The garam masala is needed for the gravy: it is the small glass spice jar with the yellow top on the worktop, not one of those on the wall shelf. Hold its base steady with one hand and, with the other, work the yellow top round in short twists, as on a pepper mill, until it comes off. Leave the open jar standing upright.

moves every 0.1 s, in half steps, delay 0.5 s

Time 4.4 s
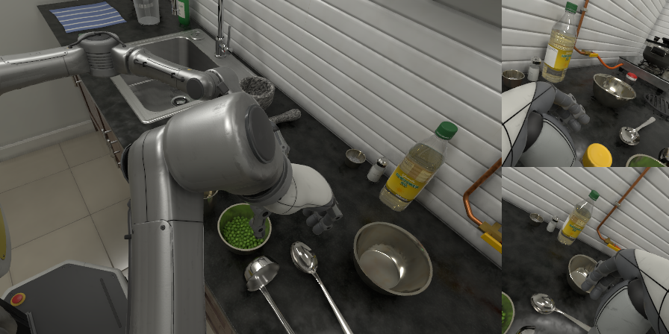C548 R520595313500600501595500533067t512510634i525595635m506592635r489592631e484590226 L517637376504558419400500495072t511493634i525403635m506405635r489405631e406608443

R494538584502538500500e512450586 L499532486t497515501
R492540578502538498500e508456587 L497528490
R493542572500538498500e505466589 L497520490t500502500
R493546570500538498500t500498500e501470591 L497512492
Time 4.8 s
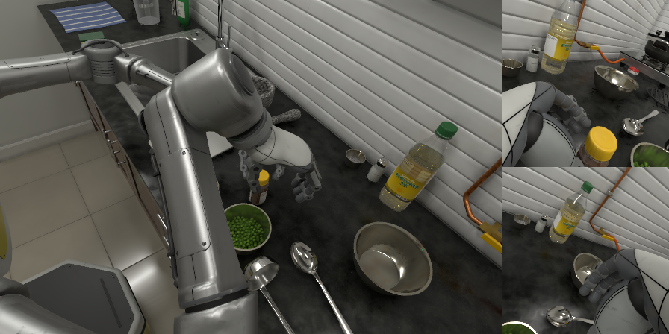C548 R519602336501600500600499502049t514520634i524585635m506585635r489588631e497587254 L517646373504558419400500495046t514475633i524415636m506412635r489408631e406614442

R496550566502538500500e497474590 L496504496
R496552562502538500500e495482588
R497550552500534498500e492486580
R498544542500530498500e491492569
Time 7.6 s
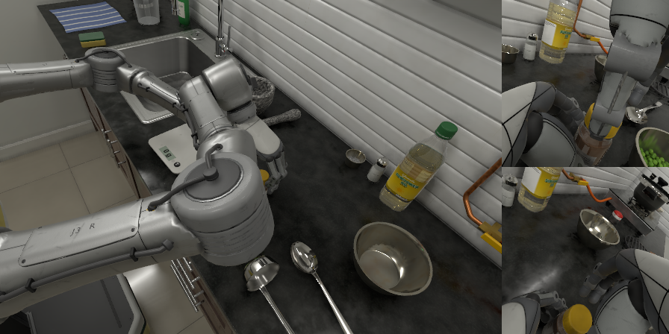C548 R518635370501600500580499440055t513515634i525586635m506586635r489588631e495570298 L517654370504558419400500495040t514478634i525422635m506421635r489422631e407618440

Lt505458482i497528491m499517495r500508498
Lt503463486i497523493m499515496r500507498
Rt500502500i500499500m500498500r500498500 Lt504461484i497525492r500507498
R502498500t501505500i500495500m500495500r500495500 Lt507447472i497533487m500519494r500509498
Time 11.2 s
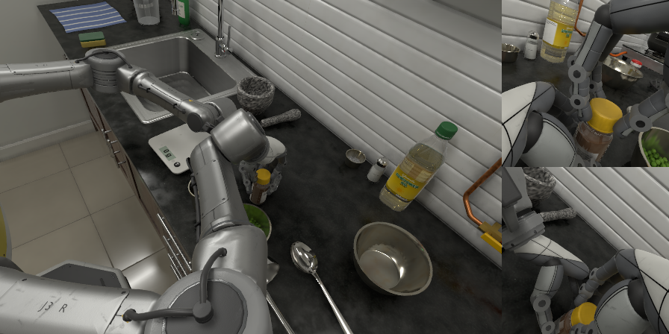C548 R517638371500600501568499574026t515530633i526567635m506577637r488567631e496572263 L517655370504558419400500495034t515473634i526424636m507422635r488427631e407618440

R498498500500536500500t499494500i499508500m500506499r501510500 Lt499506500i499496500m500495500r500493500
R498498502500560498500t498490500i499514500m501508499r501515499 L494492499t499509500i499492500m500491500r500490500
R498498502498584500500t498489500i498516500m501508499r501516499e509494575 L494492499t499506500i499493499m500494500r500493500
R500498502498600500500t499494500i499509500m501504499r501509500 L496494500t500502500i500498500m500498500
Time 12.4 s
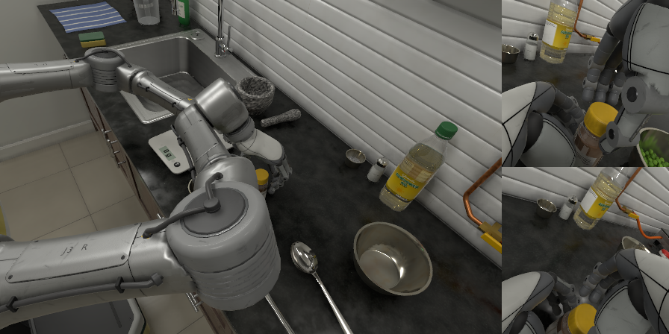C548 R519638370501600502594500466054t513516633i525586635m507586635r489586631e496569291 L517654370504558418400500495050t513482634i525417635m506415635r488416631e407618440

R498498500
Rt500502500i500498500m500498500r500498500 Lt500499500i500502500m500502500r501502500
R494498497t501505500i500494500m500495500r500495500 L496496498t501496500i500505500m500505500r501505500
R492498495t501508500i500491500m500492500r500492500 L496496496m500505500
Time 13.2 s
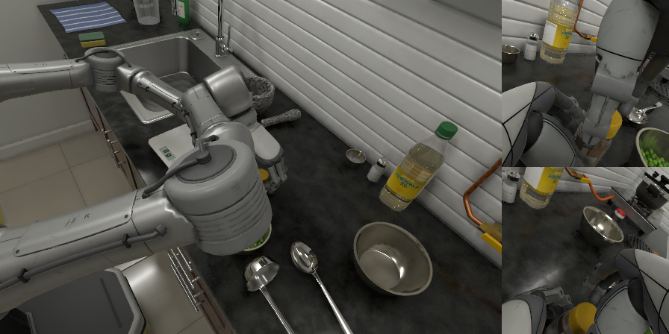C548 R519638370501600500580499440051t513517634i525585636m507584635r489585631e494567299 L517654370504558418400500495048t513482634i525418635m506418635r489417631e406618440

R496498500500466500500t505543481i498476491m499487495 L496504498t503468491i498518495m500511497r500505500
R496498500500438500500t506549475i497472488m499483493 L498504500t506452478i497528490m500517494
R496498498500414500500t504540482i497477491m500485494 Lt504458483i498524492m500514495r500506498
R496498498500398500500t503533487i496478492m500485495e509508406 L498504500t503465487i498521494m499514496r500506498
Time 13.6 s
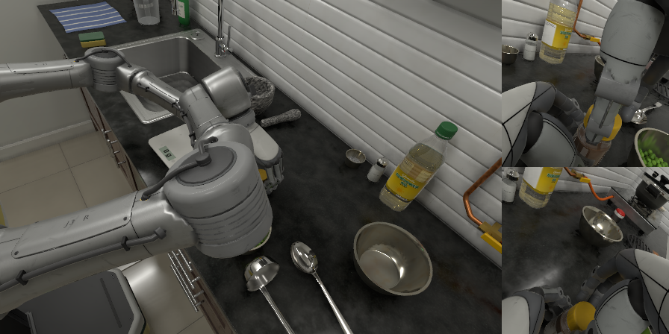C548 R518638369502600500581499441035t514525635i525575636m507577636r489575631e494566298 L517654370504558418400500495039t514478634i525423635m507421636r489423631e407618440

R498498498502392500500t502531487i497480493 Lt502474492i499517496m499511498r500504499
R496498498502390500500t502527491i498483495m500489497 Lt501482495i499512497m500509498r500502500
R496498496502390500500t501520494i499487497m501492498e495516403 Lt500487497i499508498m500507499r500501500
R498496496502396500500t500516496i499490498m501494498 L496504500t500490498i499506499m500506499
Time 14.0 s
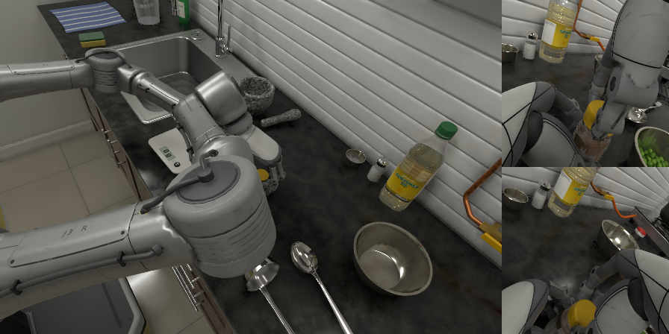C548 R518638370501600500597499476029t515530633i526574635m506578635r489571631e496567289 L517655369504558418400500495034t515474634i524425635m507422635r489425631e407618440

R498496498502434500500t500512497i499493498m501495498 Lt500493499i499504499m500505499
R500496500504474500500t499510497i499494498 Lt500494499i500503499m500504499r500500501
Rt500513497i498492498m500494498 Lt500496499m500503499
Rt501522493i498488496m500491497 Lt500496500i500502500
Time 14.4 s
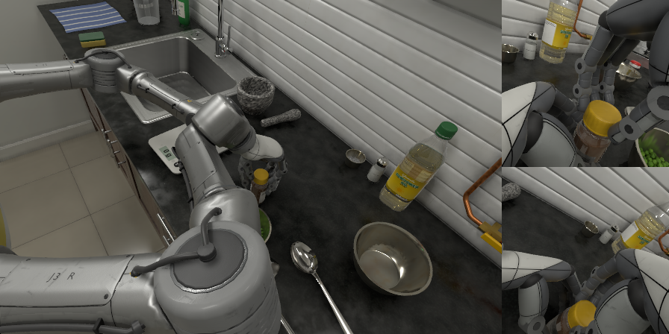C548 R517638370501600500586499551030t515529634i525573635m506577635r489571631e496569269 L517655370504558418400500495035t514475634i525426635m507423635r489426631e407618440

Rt501522494i498488497m500492498 Lt500491498i499505499m500505499r500502499
R498498500t500507498i500496499m500497499 Lt501485497i499508498m500506498r500504499
R496498500500502500500t500499500i501501500m500501500 Lt501481496i498511498m499508499
R496498500498506500500t500499500r500501500 Lt501483496i499510498m499507498r500503499
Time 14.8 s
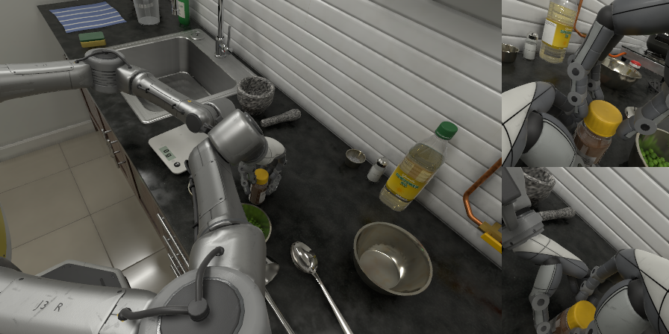C548 R517638370500600502568499574032t515527634i525573635m507577635r489571631e495570262 L517655370504558418400500495036t514476634i525425635m507423636r489425632e407619440

R498498500498512500500t500499500i500501500m500501500r500502500 Lt501483496i499509498
R498498502500536500500t500499500i499501500m500501500 Lt500487497i499507498m500506498
R498498502500562500500t500497500i499503500m500503500r500504500e505492547 Lt500491498i499505499m500505499r500501500
R498498502500586500500t499492500i499509500m500507500r500509500 Lt500493499i499504499m500504499
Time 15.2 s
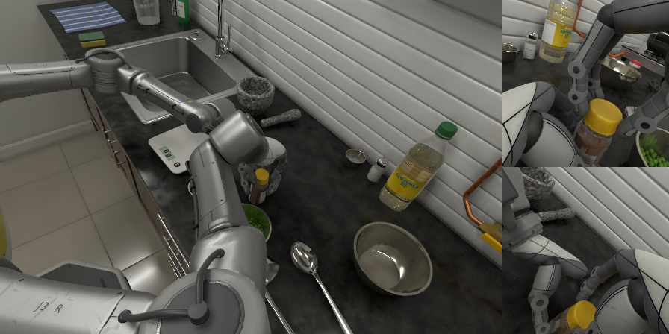C548 R517638370500600502568498573033t515526634i526574635m507577635r489571631e495570262 L517655369504558418400500495035t514476634i525426635m507423635r489426632e407619440

R498496502498600500500t499491500i500510500r500512500 Lt500492499
R500498504498606498500t499494500i500507500e501488609 Lt500489498i499505499
R500498504498608498500t500498500i500502500m500501500 Lt500488498
R498498502498610498500 Lt500488498r500502499
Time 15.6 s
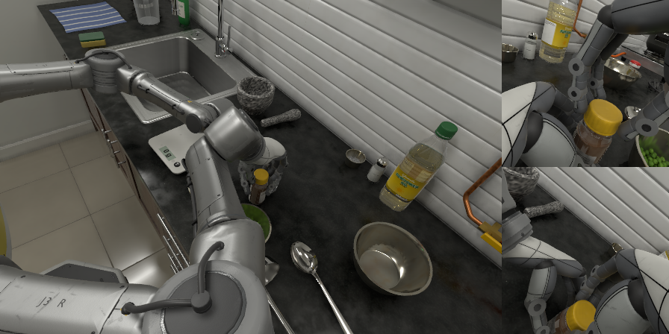C548 R517638369500600502584499555037t514524634i525576635m507579635r489573631e496569267 L517655369504558418400501495035t514476634i525426635m507423635r489426631e407619440

R496496500496602500500e488498601 Lt500488498
R496498500496566500500 Lt500490498
Lt500490498i499504499r500501500
L496500498t500491498
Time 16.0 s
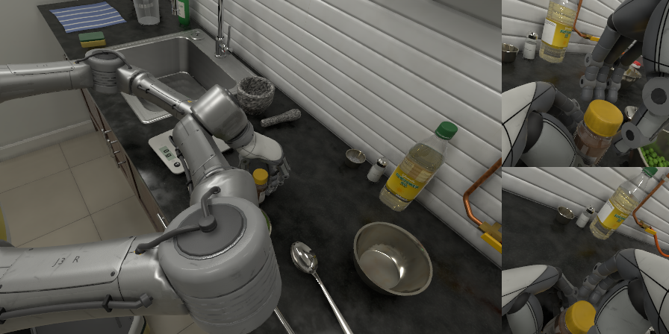C548 R518638369501600502599500484053t513516634i525585635m507585635r489585631e496567285 L517655370504558418400500495036t514477634i525426635m507423635r489426632e407619440

Lt500491498
Rt500502500i500498500m500498500r500498500 Lt500489498i500505499
Rt501505500i500495500m500495500r500495500 Lt500485497i500507498m500505499
Rt501509500i500492500m500492500r500491500 Lt501483497i499508498m500506499r500502499
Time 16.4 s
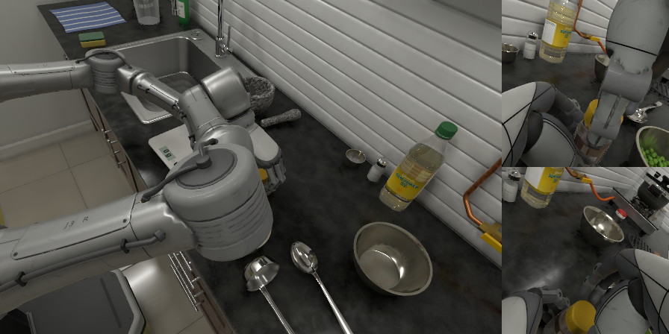C548 R518638369501600501580499440052t513517634i525585635m507585635r489585631e494566297 L517655370504558418400500495036t514477634i525426635m507423635r489426631e407619440

R498498500t502510500i500490500m500490500r500495500 Lt501483497
R498496502500498500500t500506500i500497500m500498500r500496500 Lt500485497
R498496502500496500500t502524494i499487497m500494498r500496500 Lt500487498i499506499r500501500
R498498502500490500500t505545480i497476491m499488495 Lt500490498i499504499m499504499r501500500
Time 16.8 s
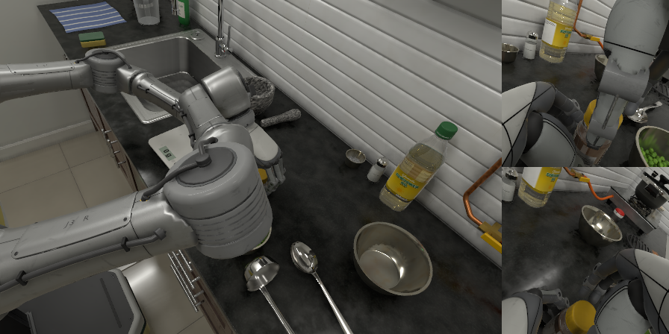C548 R518638369501600500580499440049t513518634i525583635m507583635r489583631e494566298 L517655370504558418400500495036t514477634i525426635m507423635r489426631e407619440

R496498500500466500500t508555468i497467486m499481492 Lt500493499i500503500
R496496500500438500500t507552470 Lt499495499
R496496498502414500500t507552469i493465485m500477491r500497500 Lt499496499i500503499m500504499
R498496496502400500500t506545475i486476490m500474490r500496500e509508404 Lt499497499r499499500
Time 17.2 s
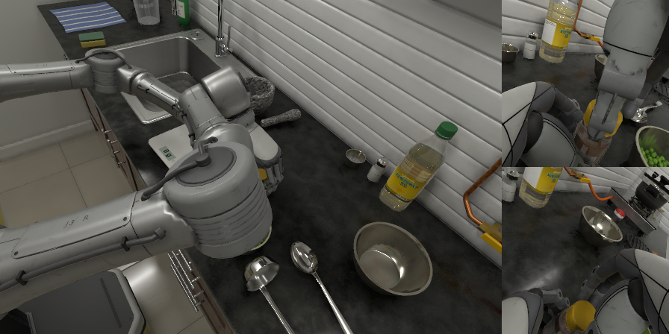C548 R518638369501600500581499441033t515527634i525576635m507577635r489576631e494566298 L517655370504558418400500495035t514476634i525426635m507423635r489426631e407619440

R498496496502392500500t504539481i487479492m501480494 Lt499497499i499503499m500503499
R496496498502390500500t503532487i490480493m502482495 Lt500493499i499505499m500504499
R496498496502390500500t502525491i492483495m503485496e495518405 Lt500486498i499509499m500506499r500501500
R498498496502398500500t501517495i493487496m503487496 Lt501477495i499514497m500509498r500502500
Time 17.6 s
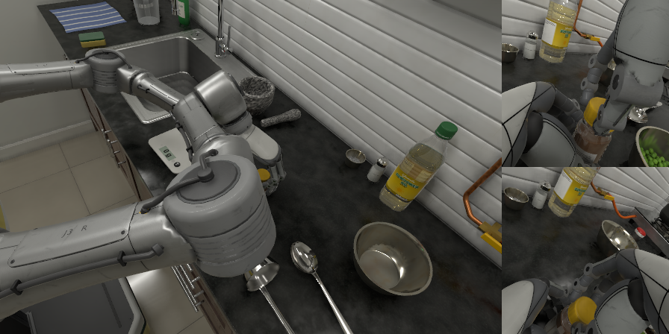C548 R517638370501600500597499476024t516534632i535568633m505580635r489573631e496567289 L517655370504558418400500495036t514476634i525425636m506423636r490426631e407619440

R498498498502434500500t500510498i495492498m503489497r500498499 Lt502473493i499516496m500510498r500503500
R500498498t499504499i497497499m502493498r500499500 L496500502t501480495i499512497m500508498
R500498500502496500500t500504499i499498500 Lt500486497i499509498m500507499
Rt500508498m500491497r500501500 Lt500490498i499506498m500505499r500501500
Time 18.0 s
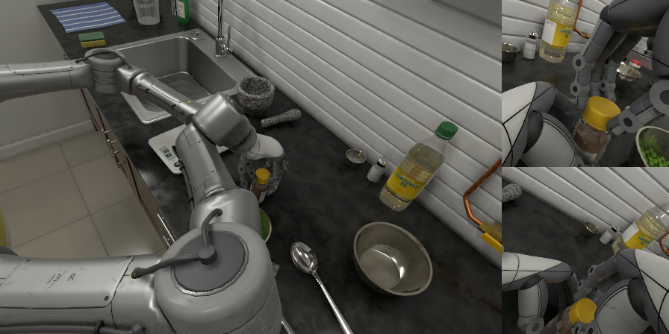C548 R517637370500600500591500542027t516533633i529572635m504580636r489570631e496569273 L517655369504558418400500495036t514476634i525425635m506423635r489425631e407618440

Rt500509498i499497499m500493498 Lt499494499i499504499m500504499
Rt500503499i500499499m500498499 Lt499496499i499504499
R498500500500502500500t500500501i500500499m500501500 Lt499497499i499503499m500504499
R498498500500504500500t500499500i500501500 Lt500497499m500503499
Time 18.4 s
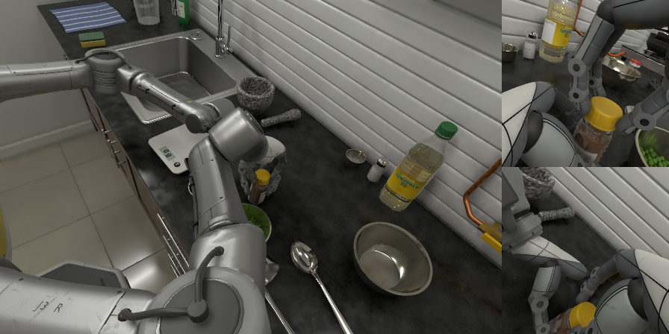C548 R517637370500600501568499573030t515529634i525571635m507578636r488569631e495570263 L517655369504558418400500495035t514475634i525425636m507423636r489426631e407619440

R498498500500512500500m500501500r500501500 Lt500497499
R498498500500536500500t500499499i500501500m500502500 Lt500492499i499505499m500504499
R498498502500562500500t500498500i500503500m500504500r500503500e505490549 Lt500486498i499509499m499506499
R498498504500586500500t499493500i499508501m500506500r500509500 Lt501478495i499513497m499508498r500502499
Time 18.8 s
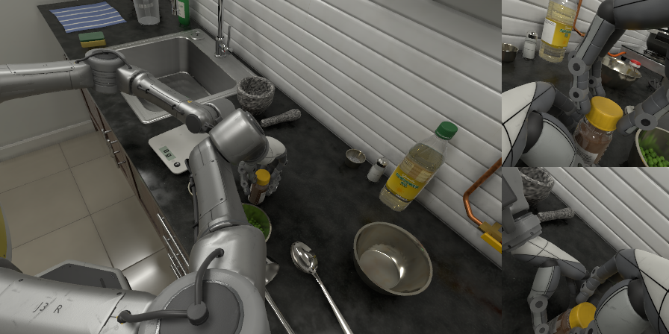C548 R517637370500600501568499573032t515527634i525572634m507578636r488570631e495570262 L517655369504558418400500495037t514477634i525425636m507423636r489426631e407619440

R498498504498600498500t499491500i499512501m500506500r500514500 Lt501477495m499508498r500503499
R498500502498606498500i499511500m500503499e501488609 Lt501483496i499509497m500507498r500502500
R498498502498608500500i500504500m500500499 Lt500488498i499506499m500505499r500501500
R498498502496608500500t500499500 Lt500491498i499504499m500504499
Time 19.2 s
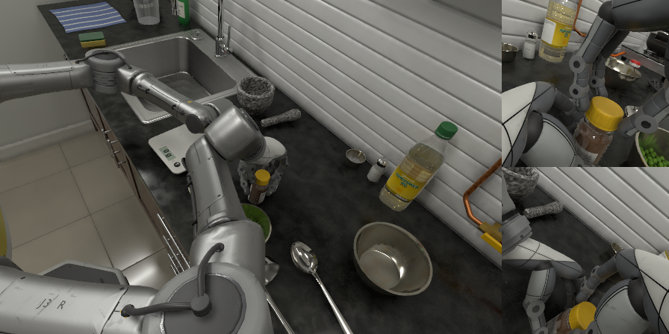C548 R517637369500600502580499560035t515526634i525574634m507580636r488571631e495570264 L517655369504558418400500495036t514476634i525425635m507423636r489426631e407619440

R498498502496602500500i501498500 Lt500493499i499503499
R496498502496566500500 Lt500495499m500503499
Lt500496499i500502499r501500500
Lt500496500i500502500
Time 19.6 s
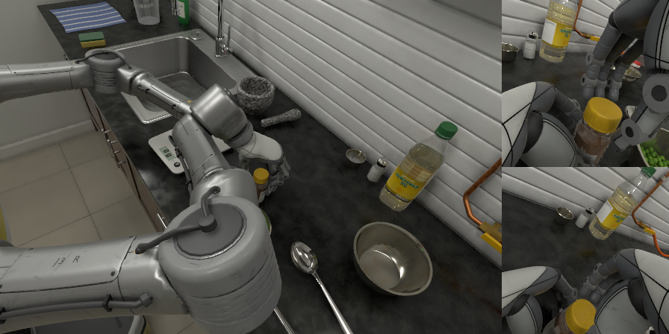C548 R518637369501600502599500484053t513517634i524586635m507585635r488585631e496567285 L517655370504558418400500495035t514476634i525426635m506424636r488427631e407619440

L498498498t500492499i500503500
Lt501486497i499505499m500504499
Lt501485497i499506499r499500500
R498500500 Lt500489498i499504499
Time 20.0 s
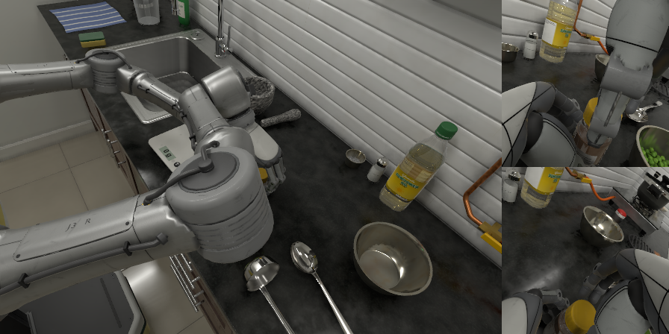C548 R518637369501600501580500440052t513517634i525585635m507585635r488585631e495568297 L517655370504558418400500495036t514477634i525426635m507424635r489427631e407619440

R498500500 Lt500492499
Lt500494499i500503499m500503499
L496498500t500495499
Li500502500e502496498
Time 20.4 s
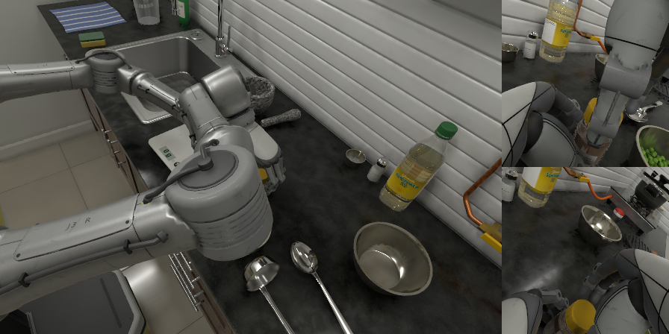C548 R517637369501600500580499440052t513517634i525584635m507585635r488585631e495568298 L517655370504558418400500495035t514477634i525426635m507424635r489427631e407619440

Lt501492499
Rt500503500i500497500m500497500r500497500 Lt501487498i499505499m499504499r500501500
Rt501507500i500493500m500494500r500493500 Lt501486498
Rt502510500i500490500m500491500r500490500 Lt501489498
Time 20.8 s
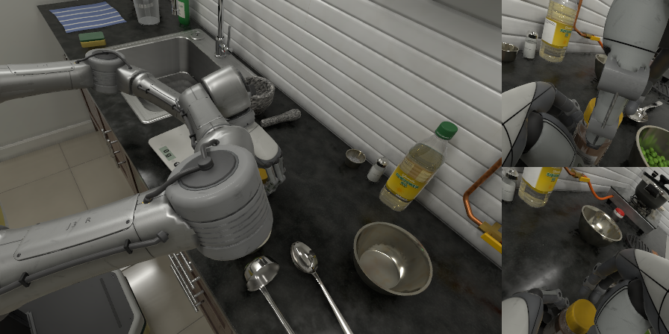C548 R517638369501600500580499440052t513517634i525584635m507585635r488585631e495568298 L517655370504558418400500495036t514477634i525426635m507424635r488427631e407619440

R498498500500498498500t500503500i500497500m500497500r500495500 Lt500492498i500504499
Rt501514497i499493498m499496499r500496500 Lt500494499i500503500m500503500
R498498500500496500500t504535488i498481494m499490497r500497500 Lt500495500i500502500
R496498500500478500500t507553472i497469488m499483494e501496488 Lt500492499i499503499
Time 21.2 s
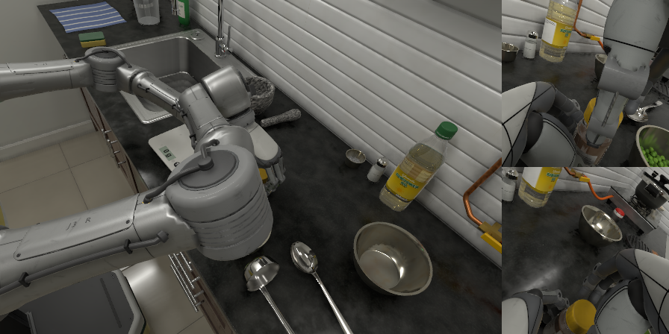C548 R517638369501600500580499440046t513519634i525582635m507582635r488582631e495568298 L517655370504558418400500495036t514477634i525426635m506423635r488427631e407618440

R496496500500450500500t508553470i497466487m500482494 Lt500493499
R496496498500422500500t507552470i496465486m500480493r500498500 Lt500495499i500503499
R498496498502400500500t507551470i498463485r500498500e509508410 Lt500496499i500502499m500503499
R496496498502388500500t506549472 Lt500497499
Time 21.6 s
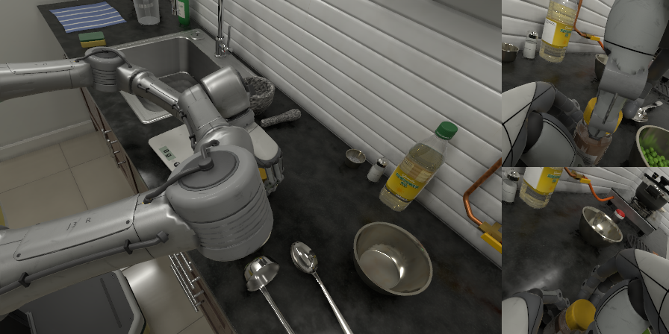C548 R518638369502600500581499441032t515528633i525576634m506577634r488575631e495568298 L517655370504558418400500495036t514477634i525426636m506423636r488427631e407618440

R496496498502386500500t505544477i495470489m500482494 Li500502500
R496496498502386500500t503538483i497474492m500486496e496514399 Lt500493499i500504500
R496496498502384500500t502531488i498478494m500488497 Lt501486498i499507499m500504499r500501500
R498494498502410500500t501524492i498483495m500490497 Lt502478495i499510497m500506498r500502499
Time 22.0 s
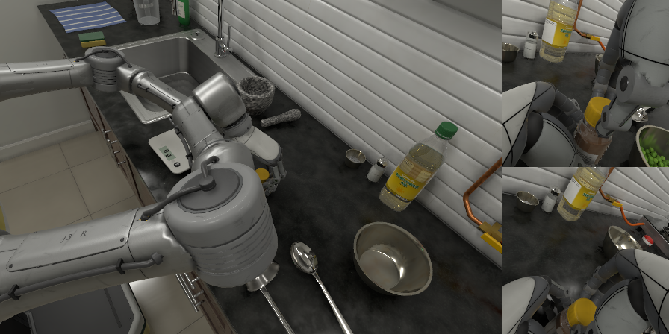C548 R517638370501600500599499488029t515531633i527575635m506577635r488572631e496567286 L517655370504558418400500495036t514477634i525425635m506423636r488427631e407618440

R500488498504454500500t500518495i498486496m500492497 Lt501480496i499508498
R498488500t499514496i498488497 Lt500486497i499505499m500505499
R496492502t499514496m500493498 Lt500490498i499504499m500504499r500501500
R498496500500500500500t500521494i498486497m500492498 Lt500492499i500503500m500503500r501500500
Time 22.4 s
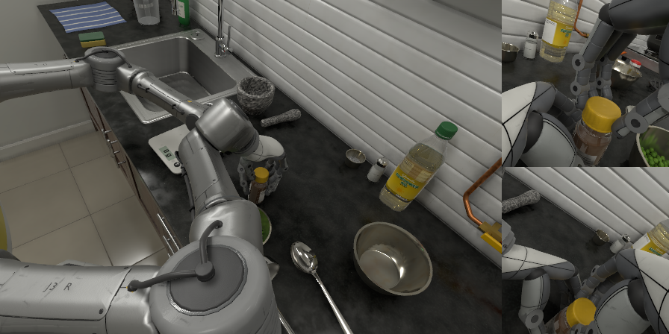C548 R517637370501600500583500555030t515531633i526576635m506577635r488571631e496569270 L517655370504558419400500495036t514478634i525426635m506424635r488427631e407618440

R498496500t502533488i497479494m500489497 Lt500494499i500502500
Rt505545479i496472490m500485495 Lt500495500i500501500m500503500
R496494502t504545479 Lt500497500m500501500
R496490502t504544479i497471489m500483494r500498500 Lt500499500i500500499m500500499r499500500
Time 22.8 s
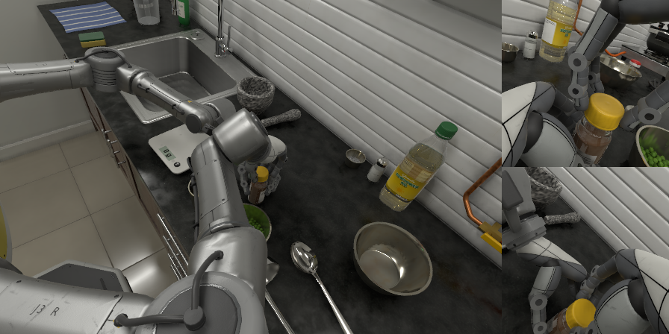C548 R517636370500600501563499578031t515528633i526575635m506576635r488571631e494569261 L517655369504558418400500495035t514477634i525426635m506424635r488427631e407618440

R502476498t503541482i498472490m500484495 Lt500500499m500499500
R513460493t502536486i499476493m500486496 L496496500i500499500r499499500
R534458485500502500500t501529490i498481494m500489496 Lt500500499i500499500m500499500r500498500
R559472476500506500500t500522493i498485496m500491497 L496492500t500501500i500498500m500498500
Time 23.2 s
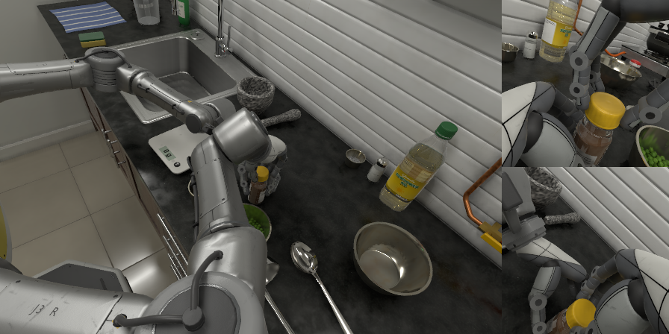C548 R517636370500600501562499578030t515529633i524575635m506576635r488571631e494569261 L517655370504558418400500495037t514478635i525426636m506423636r489427631e407618440

R571500469500506500500t499516496i498488497m500493498e499502492 L498492500t499505500i500495500m500495499r500495500
R570532467500506500500t498512497i499491498m501494498 L498492500t499508500i500490500m500492500r500489500
R555560473500506500500t498511497i499492498 L497482510t498509500i500488500m500490500r500486500
R538582482500506498500t499514497i498491498 L495462526t498509500i500487500m500489500r500486500
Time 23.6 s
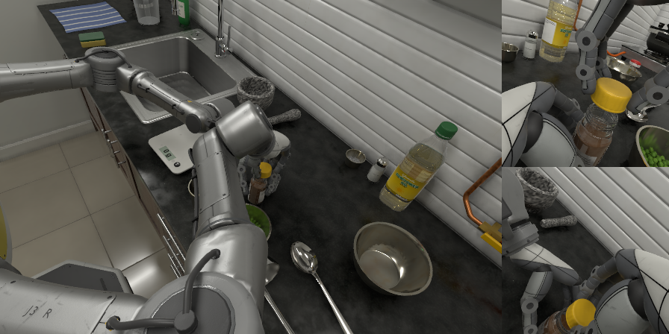C548 R519630369500600501562499578030t515529634i526575635m506576635r488570631e494567260 L517655370504558418400500495039t514479634i525425635m506422636r488426631e407618440

R521590490500504498500t500522494i498487497m500492498 L494438540t499507500i500490500m500491500r500490500
R509592495t501533488i498481494m499489497 L492414545
R500582498t501534488e515544515 L485398547
R498564498t501533488i497480493m500488496r500499500 L475394546
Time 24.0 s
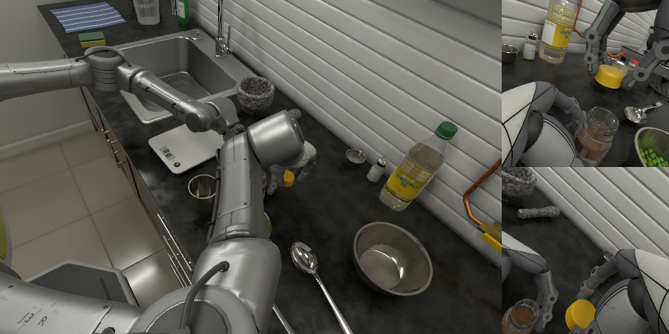C548 R535635362499600501566499575032t515527634i526574635m507576635r488569631e494569257 L517653370504558418400500495055t513486634i525415635m506414635r488415631e406617441

R496540500t501532489 L458402544e466446535
R496522502t501529490i497482494m500489496 L436416542
R496508504t500525492i498484496m500491497 L416436540
R498500502500502500500t499521494i498487497m500492498 L400456536
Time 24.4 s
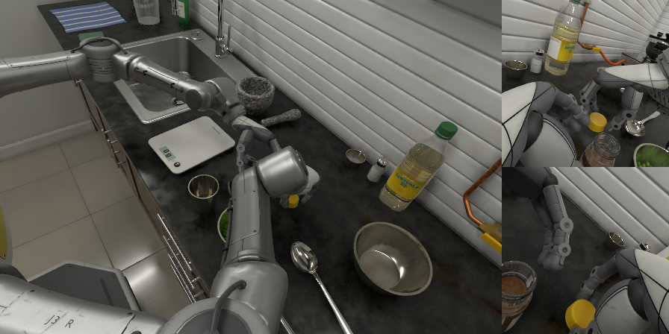C548 R538654361500600501567499574030t515528634i526574635m506576635r488569631e496579258 L516638379504558418400500495071t512493634i525406635m506405635r488405631e403609445

R498500500t499519495i498489497m500493498 L405474531
Rt499516496i498489497 L422486520
Rt498514497i499491498m500494498 L449492509
R498500500t499516496i499490498 L476496502
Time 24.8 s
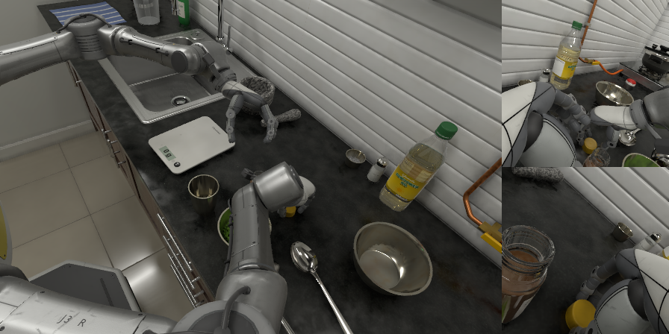C548 R538660361500600501567499574031t515528634i525574635m507575635r488569631e497582259 L504621387505558419400501494071t512493634i525406635m506405635r488405631e392599455

Rt500522494i499487497m500493498
Rt500524493i498486496m500492498
Rt500524493
Rt500524493
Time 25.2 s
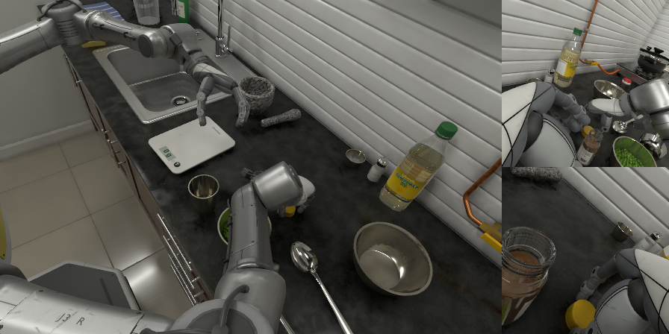C548 R538660361500600501568499573032t515527634i525574635m507575635r488569631e497582259 L488617392505558419400501494071t511493634i525406635m506405635r488405631e378597463

Rt500518495i499490497m500494498
Rt500506499i500497500m500498500
Rt500499500i500501500m500501500
Rr500501500
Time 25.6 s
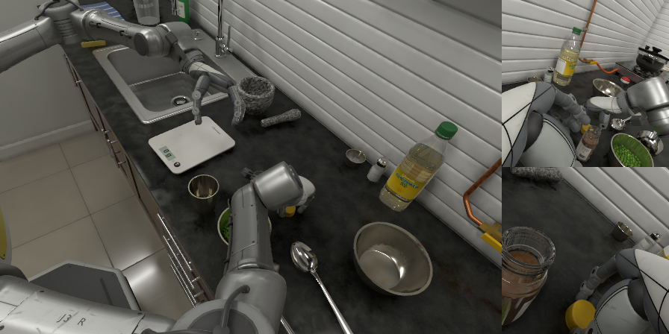C548 R538660361500600501568499573031t515527634i525573635m507575635r488569631e497582259 L488617392504558418400500495071t511493634i525406635m506405635r488405631e378597463

R498498500t500499500i500501500m500501500r500502500
R496494500i500501500m500501500
R496486500t500497500i500503500m500503500r500504500
R496468498t499493500i499507500m500507500r500509500
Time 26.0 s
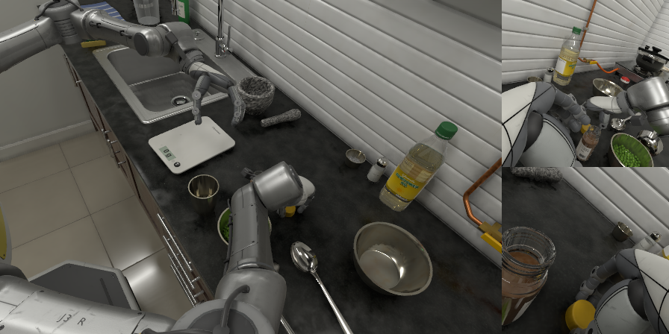C548 R538660361500600501568499573032t515526634i526574636m506575636r488569631e497582259 L488617392504558418400500495071t511493634i525406635m506405635r488405631e378597463

R496450498t499491500i499509500m500509500r500515500
R494430495t499492500i500508500m500508500r500513500
R493418489t499496500i500505500m500504500
R492410483r500503500e483452486
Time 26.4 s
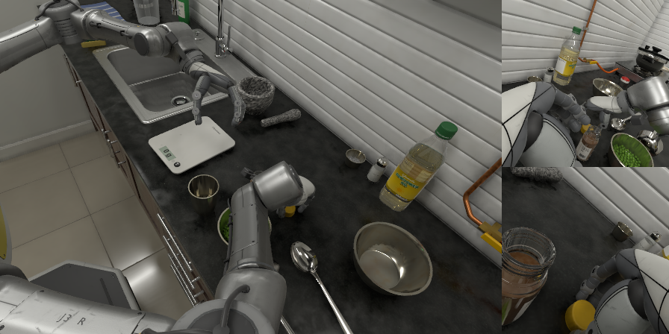C548 R538659361500600501568499573036t514525634i526576636m506577636r488570631e497582259 L488617392504558418400500495071t511493634i525406635m506405635r488405631e378597463

R490410479
R488412477
R489416473
R488432475
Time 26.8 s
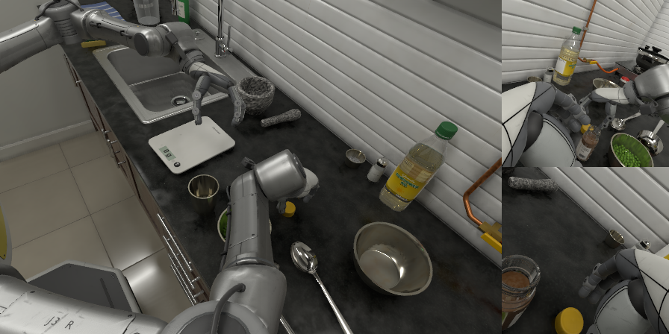C548 R537646359500600502568499573055t513515634i525586636m506587636r488586631e495576256 L488617392504558418400500495071t511493634i525406635m506405635r488405631e378597463

R490450479
R495472487
hold
hold
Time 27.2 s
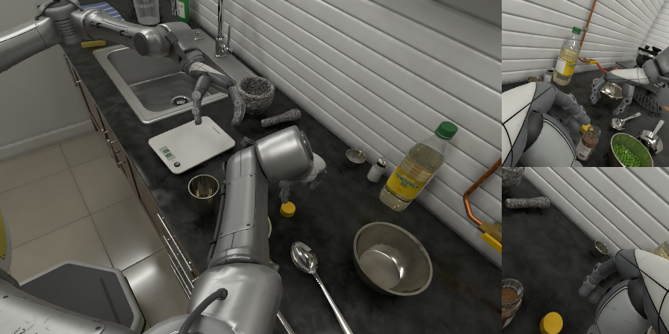C548 R536629355500600502568499573056t513515634i525587636m506587636r488587631e491567250 L488617392504558418400500495071t511493634i525406635m506405635r488405631e378597463

hold
hold
hold
hold
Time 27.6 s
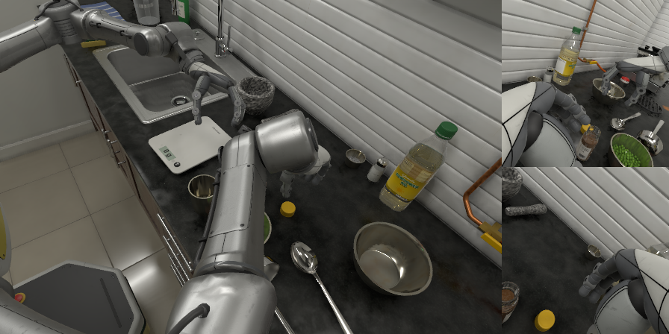C548 R535622352500600502568499573056t513515634i525587636m506587636r488587631e489565247 L488617392504558418400500495071t511493634i525406635m506405635r488405631e378597463

hold
hold
hold
hold
